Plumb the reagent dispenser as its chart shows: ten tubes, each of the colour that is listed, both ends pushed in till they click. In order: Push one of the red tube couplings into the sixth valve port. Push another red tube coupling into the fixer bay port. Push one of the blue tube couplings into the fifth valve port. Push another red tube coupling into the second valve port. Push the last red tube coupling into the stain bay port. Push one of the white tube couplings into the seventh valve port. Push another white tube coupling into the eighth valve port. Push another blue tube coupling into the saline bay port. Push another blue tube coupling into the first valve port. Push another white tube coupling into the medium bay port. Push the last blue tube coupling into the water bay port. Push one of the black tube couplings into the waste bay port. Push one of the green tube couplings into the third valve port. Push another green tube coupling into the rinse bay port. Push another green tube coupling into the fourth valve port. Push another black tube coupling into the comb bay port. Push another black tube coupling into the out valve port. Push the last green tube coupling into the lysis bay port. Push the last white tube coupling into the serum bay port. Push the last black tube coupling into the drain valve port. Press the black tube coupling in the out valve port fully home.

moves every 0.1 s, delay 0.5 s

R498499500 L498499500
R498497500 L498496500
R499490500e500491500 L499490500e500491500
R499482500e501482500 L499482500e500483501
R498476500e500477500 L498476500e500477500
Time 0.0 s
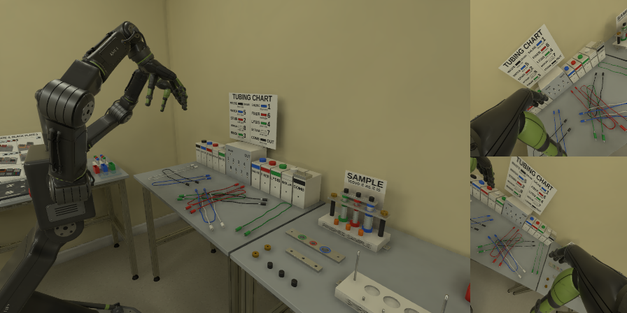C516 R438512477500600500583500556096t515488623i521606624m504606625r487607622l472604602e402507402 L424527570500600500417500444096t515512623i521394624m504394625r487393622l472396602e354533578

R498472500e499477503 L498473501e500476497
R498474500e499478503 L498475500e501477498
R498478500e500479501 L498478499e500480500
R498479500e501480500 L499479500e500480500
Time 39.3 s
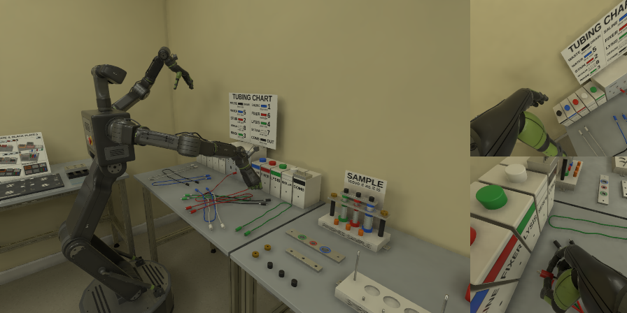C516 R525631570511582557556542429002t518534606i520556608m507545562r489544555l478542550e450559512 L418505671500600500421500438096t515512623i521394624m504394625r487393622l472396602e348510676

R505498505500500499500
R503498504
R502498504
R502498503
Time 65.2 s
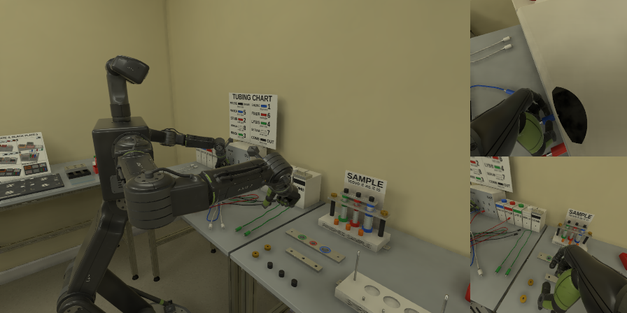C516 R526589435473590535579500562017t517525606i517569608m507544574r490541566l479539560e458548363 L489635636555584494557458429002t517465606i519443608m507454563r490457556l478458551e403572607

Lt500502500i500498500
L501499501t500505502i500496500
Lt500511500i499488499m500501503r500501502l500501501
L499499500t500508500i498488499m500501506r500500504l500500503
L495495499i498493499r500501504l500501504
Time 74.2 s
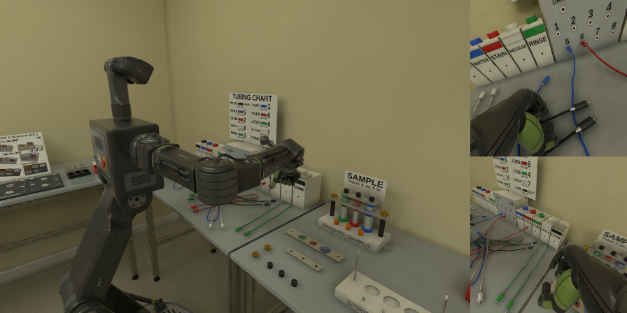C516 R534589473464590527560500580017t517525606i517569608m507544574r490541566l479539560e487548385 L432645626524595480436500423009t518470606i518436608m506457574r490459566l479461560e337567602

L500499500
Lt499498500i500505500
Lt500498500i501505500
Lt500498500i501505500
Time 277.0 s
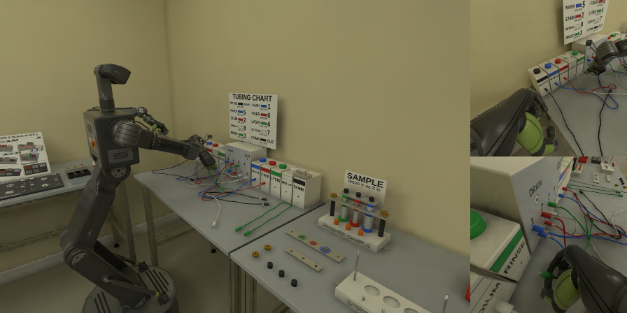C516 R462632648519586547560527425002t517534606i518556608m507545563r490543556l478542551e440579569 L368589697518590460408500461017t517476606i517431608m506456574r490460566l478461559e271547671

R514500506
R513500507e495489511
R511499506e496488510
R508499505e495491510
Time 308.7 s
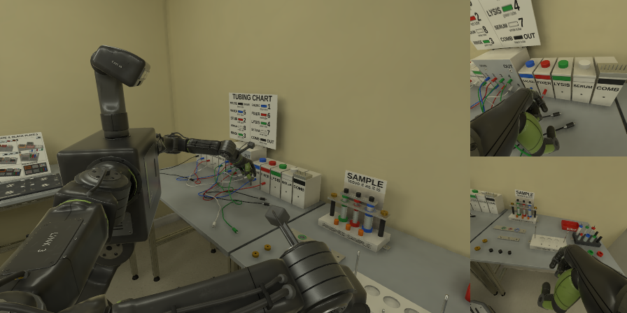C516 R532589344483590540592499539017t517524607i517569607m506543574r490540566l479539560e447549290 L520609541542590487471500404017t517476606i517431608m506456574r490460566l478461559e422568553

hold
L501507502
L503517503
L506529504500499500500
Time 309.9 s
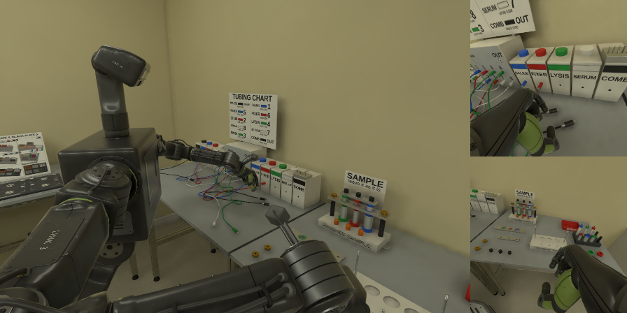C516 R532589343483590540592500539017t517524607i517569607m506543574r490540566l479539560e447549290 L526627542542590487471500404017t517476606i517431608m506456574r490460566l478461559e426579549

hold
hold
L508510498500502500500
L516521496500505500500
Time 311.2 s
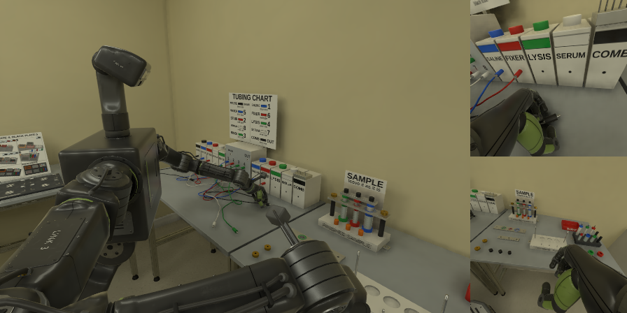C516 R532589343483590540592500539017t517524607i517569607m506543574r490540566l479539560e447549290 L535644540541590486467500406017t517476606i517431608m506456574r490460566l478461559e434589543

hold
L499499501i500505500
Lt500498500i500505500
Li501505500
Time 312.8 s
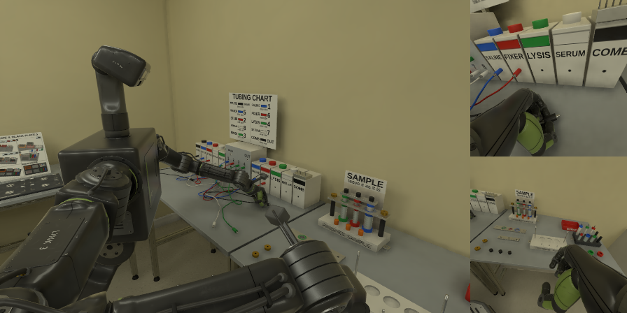C516 R532589343483590540592500539017t517524607i517569607m506543574r490540566l479539560e447549290 L535645540541590486467500406002t518466606i519443607m506456572r490460564l479460558e434589543

L500478500i501515491m500500497l500499498
L501464497499498500500t502484491i503516491m500500497r500499498l500499498
L503455493498495500500m500500497l500499498
L506459487495489501500
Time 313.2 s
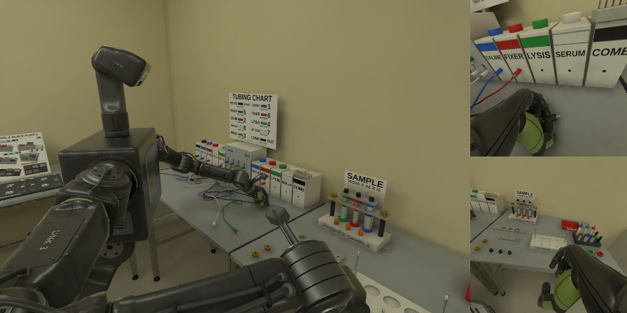C516 R532589343483590540592500539017t517524607i517569607m506543574r490540566l479539560e447549290 L535645540541590486467500406002t517466607i522444608m506456569r490460561l479460555e434589543

L509470482492482502500i503516490m500499499r499499499l500499498e530503488
L511482481490478502500
L512491481490477501500
L512497481490477500500r500498499
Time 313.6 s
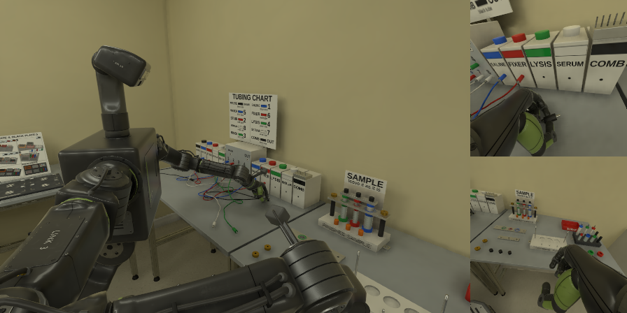C516 R532589343483590540592500539017t517524607i517569607m506543574r490540566l479539560e447549290 L536633540542590486469500405001t518466606i519444608m506456565r490460558l478459553e435585545

L512499482490477499500
L511502483491478498500
L512504484491478498500
L515506487491477497500
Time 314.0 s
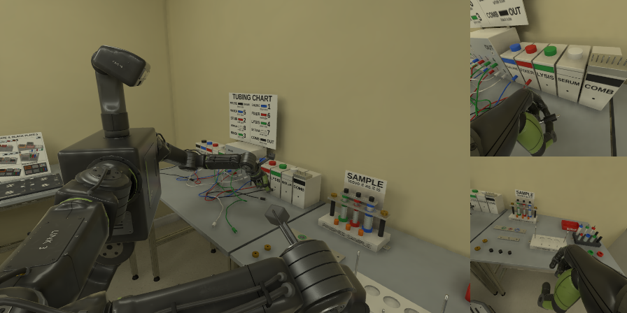C516 R532589343483590540592500539017t517524607i517569607m506543574r490540566l479539560e447549290 L540622532544589487496487401002t517466606i519444608m506455563r490459557l478458551e448588538

L518508490491478496500e524502475
L521513495493481495500e522499477
L524516500494484496500
L520514505497491497500
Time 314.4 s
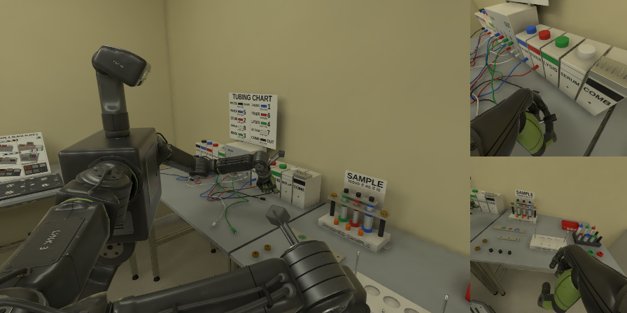C516 R532589343483590540592500539017t517524607i517569607m506543574r490540566l479539560e447549290 L546623525549586490528473408002t517466606i519444608m506455563r490457556l478458550e460592527

L514509508499497499500
L506504506
hold
hold
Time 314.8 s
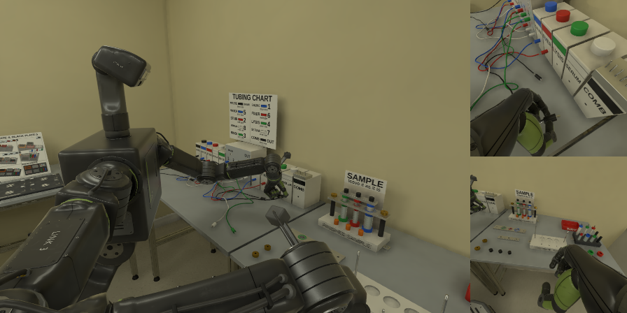C516 R532589343483590540592499539017t517524607i517569607m506543574r490540566l479539560e446549290 L555628521556583496553460425002t517466606i519444608m506455563r490457556l478458550e470592516

hold
hold
L504501506
L509502512499499501500
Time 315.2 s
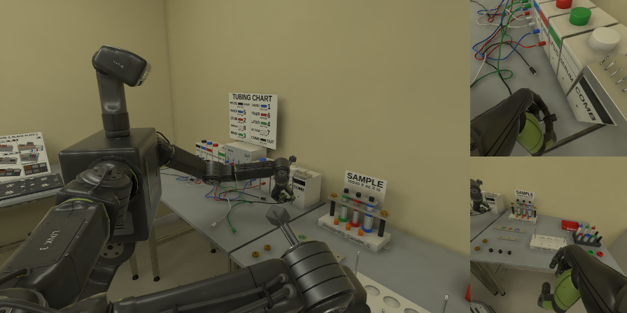C516 R532589343483590540592500539017t517524607i517569607m506543574r490540566l479539560e446549290 L561631523557582497556458429002t517466606i519444608m506455563r490457556l478458550e472591513

L511502514498499502500
L510502513498499502500
L509501510
L508499508
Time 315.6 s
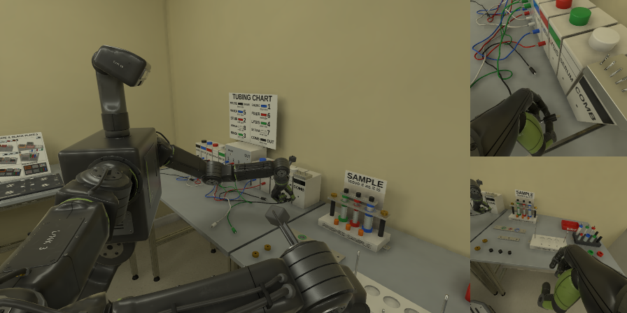C516 R532589343483590541592499539017t517524607i517569607m506543574r490540566l479539560e446549290 L561631524558582497556458428002t517466606i519444608m506455563r490457556l478458550e473590513

L506498506
L504498504
L503499504
L502499504
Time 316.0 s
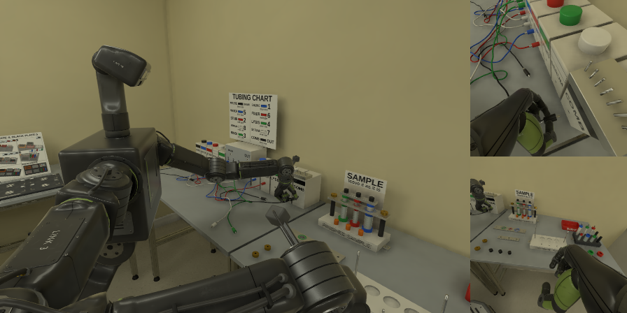C516 R532590343483590540592500539017t517524607i517569607m506543574r490540566l479539560e446549290 L566633529555583496558458430002t517466606i519444608m506455563r490457556l478458550e478585510

L503498503
L503498503
hold
L502498502
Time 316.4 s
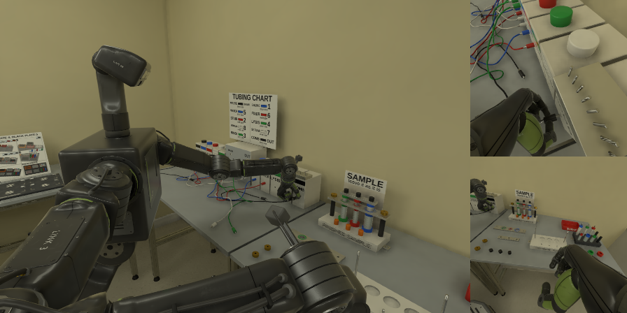C516 R532589343483590540592499539017t517524607i517569607m506543574r490540566l479539560e446549290 L569633531555583496558458430002t517466606i519444608m506455563r490457556l478458550e481582508

hold
hold
L502497502t504483490i504517489
L503496502
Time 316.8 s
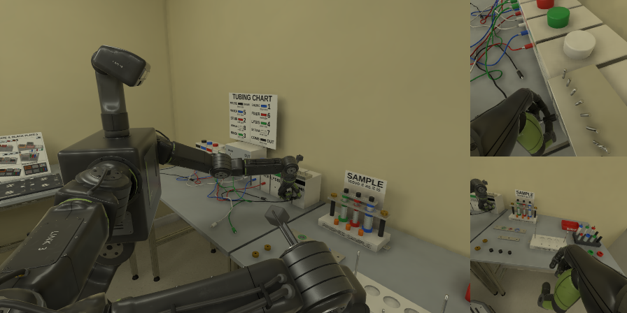C516 R532589343483590541592499539017t517524607i517569607m506543574r490540566l479539560e447549290 L569633532555583496558458430001t516466606i518444608m506455563r490457556l478458550e482580507

L504496503
L505496504
L505497504
L504498502
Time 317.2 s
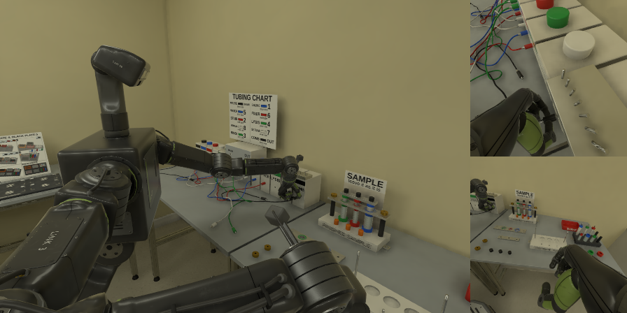C516 R532589343483590540592499539017t517524607i517569607m506543574r490540566l479539560e447549290 L569633532555583496558458430001t516466606i518444608m506455563r490457556l478458550e483580507

L503498502
hold
hold
L501498501
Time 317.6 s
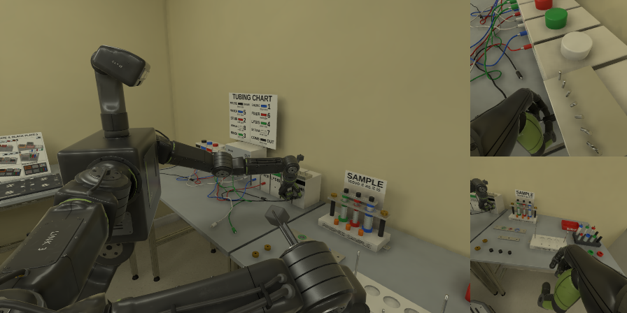C516 R532589343483590540592499539017t517524607i517569607m506543574r490540566l479539560e447549290 L570633533555583496559458430001t516466606i518444608m506455563r490457556l478458550e484578505

L498498500
L497498499
L496497499
L496497499
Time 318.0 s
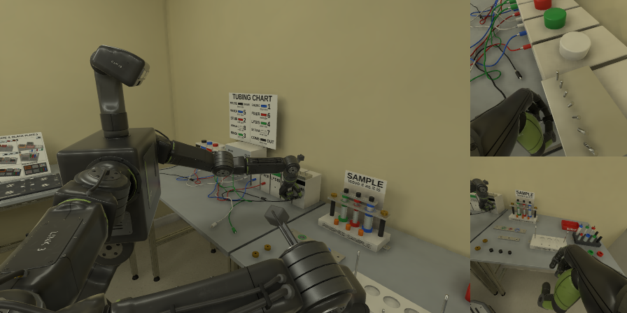C516 R532589343483590541592499539017t517524607i517569607m506543574r490540566l479539560e447549290 L571633533555583496559458430001t516466606i518444608m506455563r490457556l478458550e484578505

L496498499
hold
L497498499
hold
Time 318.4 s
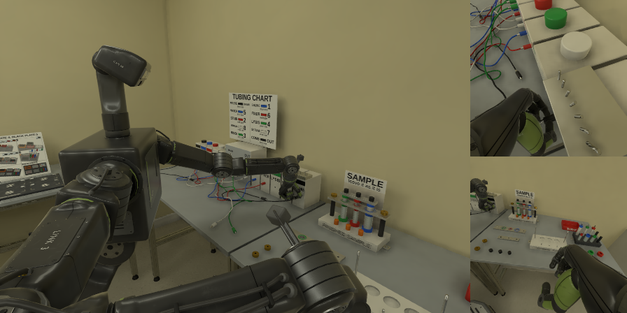C516 R532590343483590540592500539017t517524607i517569607m506543574r490540566l479539560e447549290 L570633532555583496558458430002t518466606i518444608m506455563r490457556l478458550e482580507

Lt501486493i503513492
L499498500t500495498i501505498
L500498501t500501500i500499500
Lt501504501i500497500
Lt501506501i500496499
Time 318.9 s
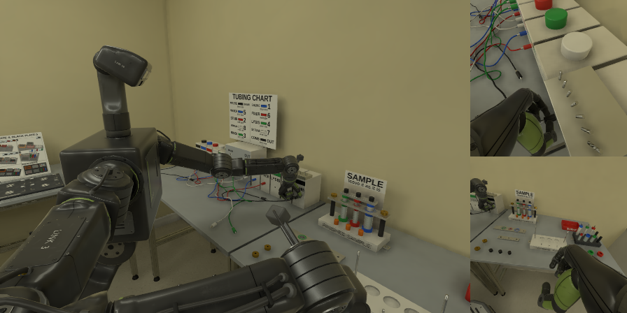C516 R532589343483590540592500539017t517524607i517569607m506543574r490540566l479539560e446549290 L570633532555583496558458430002t518466606i518444608m506455563r490457556l478458550e482581507

Lt499511500i498487499m500501505r500502503l500502503
Lt499506500i498487498m500502507r500503504l500501503
L496495501t499502499i499493499m500501507r500501505l500501504
L492490501i500499500m500500506r500501503
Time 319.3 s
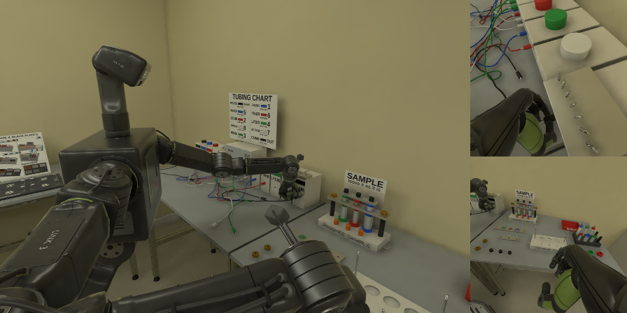C516 R532589343483590541592499539017t517524607i517569607m506543574r490540566l479539560e446549290 L570632532555583496558458430005t518468607i518441609m506455563r490457556l478458550e483580507

L485487498501500499500i500502500l501502504
L481486494501501498500i500502500r500500502
L483489495501501498500i500501500m500500501r500500502l501501503
L488493496501501498500r500500502
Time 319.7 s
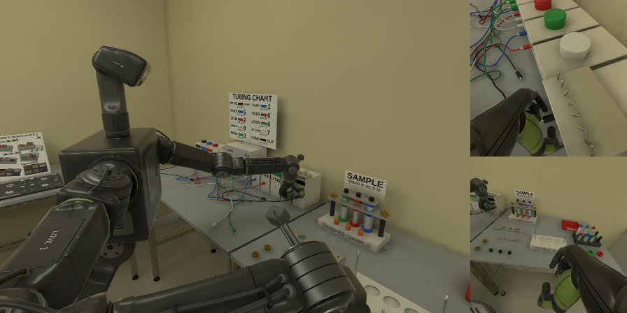C516 R532590343483590540592500539017t517524607i517569607m506543574r490540566l479539560e446549290 L570632532555583496558458430018t517476607i517429607m506457570r490459560l478459554e482580507

L493497498r500500502l500500502
L497499500500500500500r500500502e500498503
Lr500500502
hold
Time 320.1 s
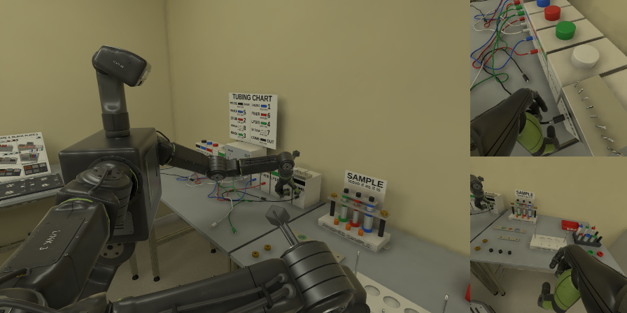C516 R532589343483590541592499539017t517524607i517569607m506543574r490540566l479539560e446549290 L564626530557582497556458429017t517475607i517431607m506457573r490460563l479461558e476586514

hold
hold
hold
hold
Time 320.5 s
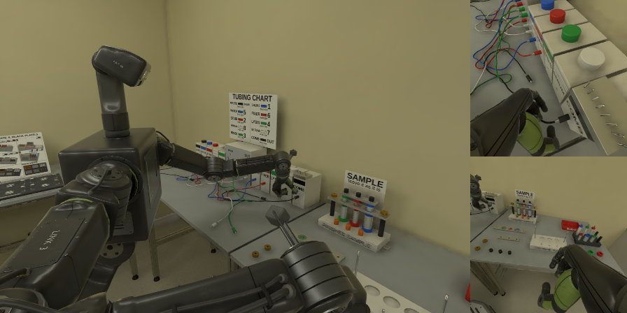C516 R532590343483590541592500539017t517524607i517569607m506543574r490540566l479539560e446549290 L563626530558582498556458428017t517475607i517431607m506457574r490460565l478461560e474587516

L498499501
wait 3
L492499502500502501500
L484498504501505502500
L478498508502512504500
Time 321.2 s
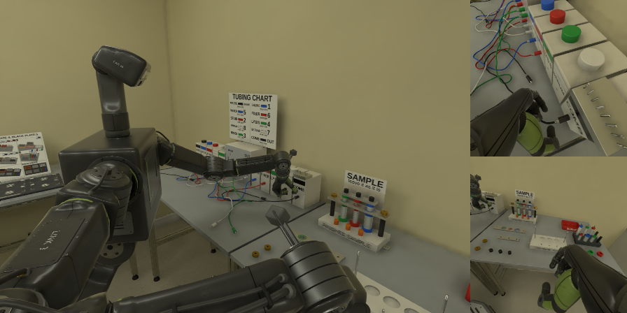C516 R532589343483590540592500539017t517524607i517569607m506543574r490540566l479539560e446549290 L562626530558582498556458429017t517475607i517431607m506457574r490460566l478461560e474587516

L475497510503519506500
L475497512504522507500
L476497513504522507500
L477498513504522507500
L479498514505522506500
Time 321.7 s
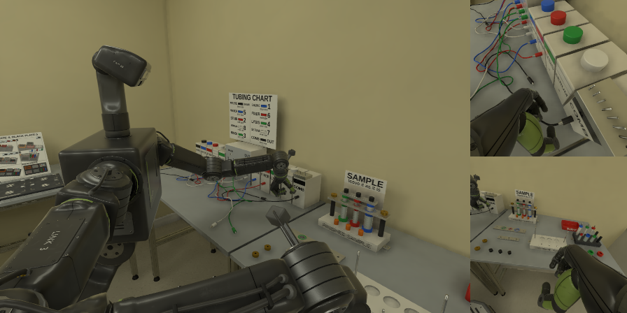C516 R532590343483590541592500539017t517524607i517569607m506543574r490540566l479539560e446549290 L558625531556583495553460425017t517475607i517431607m506457574r490460566l478461560e469589521

L480498515506523505500e476490523
L480499516507523505500
L482499517507522505500
L483500517507522504500
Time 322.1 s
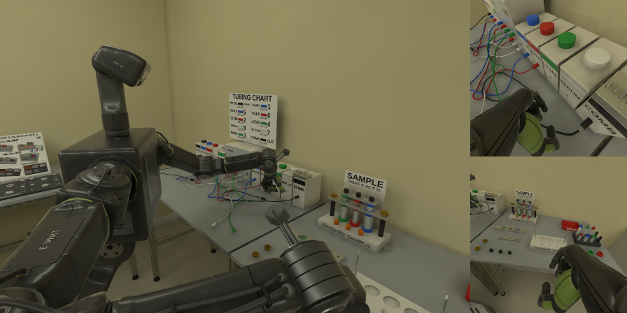C516 R532589343483590541592499539017t517524607i517569607m506543574r490540566l479539560e446549290 L547625536544589484529470409017t517475607i517431607m506457574r490460566l478461560e458589531

L485499518507522503500
L486500519508522503500
L487502520508523502500
L488504521508523501500
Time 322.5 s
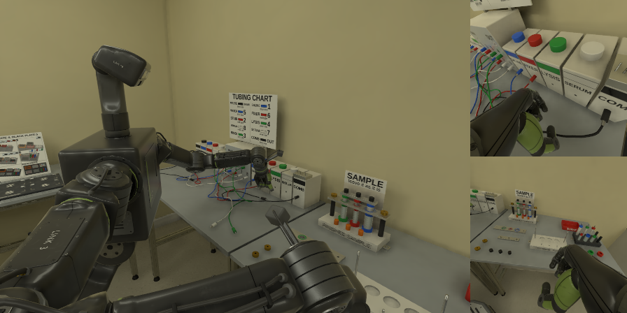C516 R532589343483590540592499539017t517524607i517569607m506543574r490540566l479539560e447549290 L539625542530593481499480402017t517475607i517431607m506457574r490460566l478461560e447585540

L491507521508521500500
L494511519507518500500
L497515512504511500500
L499515506
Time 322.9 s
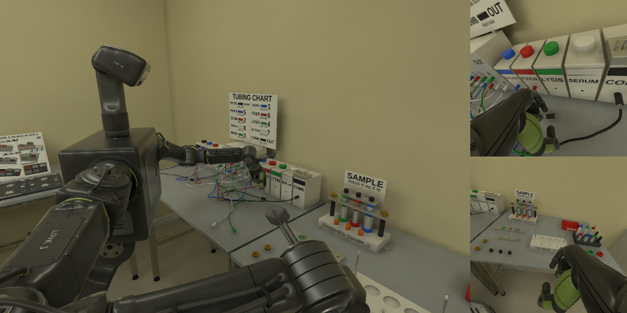C516 R532589343483590540592500539017t517524607i517569607m506543574r490540566l479539560e447549290 L532625550519597484467491406017t517475607i517431607m506457574r490460566l478461560e437580547

L500509502
hold
hold
hold
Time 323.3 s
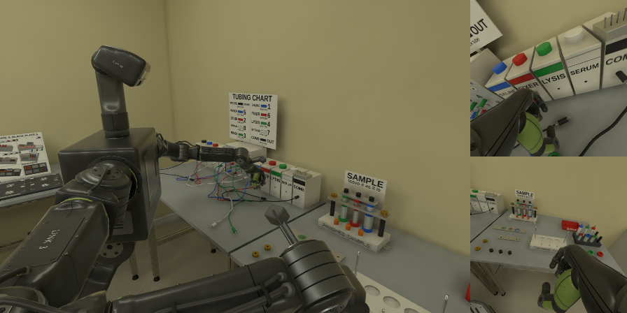C516 R532589343483590540592499539017t517524607i517569607m506543574r490540566l479539560e447549290 L529629558514599489441500419017t517475607i517431607m506457574r490460566l478461560e430577549

hold
hold
L500499499
hold
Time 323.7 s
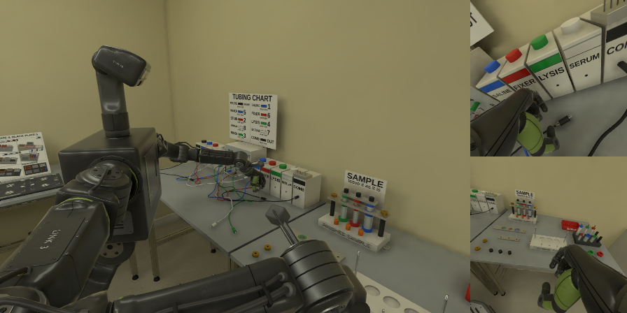C516 R532589343483590540592500539017t517524607i517569607m506543574r490540566l479539560e447549290 L529633559514599490440500420017t517475607i517431607m506457574r490460566l478461560e430578549

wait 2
L502505497496499493500
L506511494491498487500
L507514494489498485500
L506515495490498486500
L503516497494499491500e496507498
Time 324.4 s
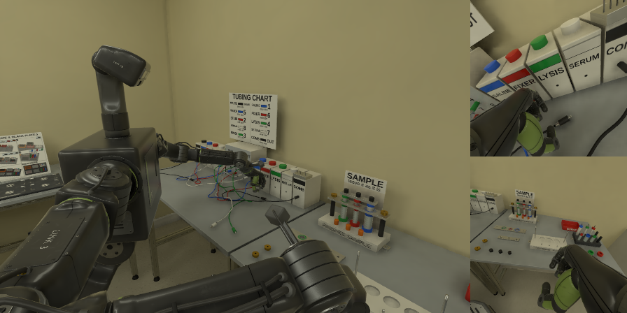C516 R532589343483590540592500539017t517524607i517569607m506543574r490540566l479539560e447549290 L529633559514599490440500420017t517475607i517431607m506457574r490460566l478461560e431578549

L501516498e501506497
L500512499
L499508500
hold
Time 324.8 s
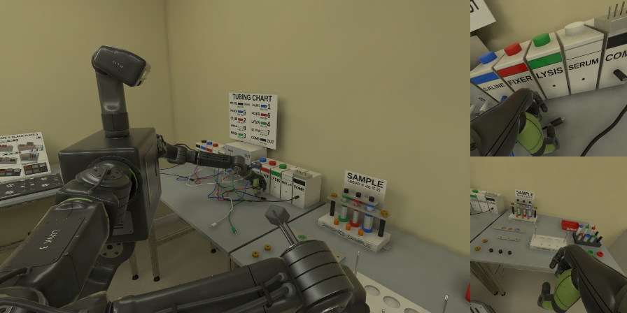C516 R532589343483590540592500539017t517524607i517569607m506543574r490540566l479539560e447549290 L533638556531593478442500419017t517475607i517431607m506457574r490460566l478461560e427582548

L499501500
hold
hold
Lt500495500i500505500
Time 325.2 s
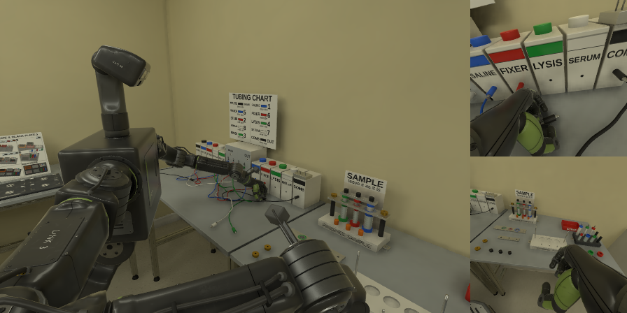C516 R532589343483590540592500539017t517524607i517569607m506543574r490540566l479539560e447549290 L534644556536590475442501418017t517475607i517431607m506457574r490460566l478461560e427584547

L499499500
Li500505500
Li500505500
Lt500499500i500505500
Lt500498500i500505500
